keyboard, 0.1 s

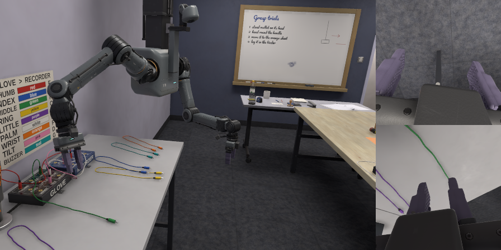R -393 474 968, 23 95 -19, 66 0 75, 30. L 290 690 1618, 0 100 0, -41 0 -91, 94. Base. Camera 1436, 1 29 96, 100 -5 0

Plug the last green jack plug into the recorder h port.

R> d16 f9 s11 k2 q2 l3 z3
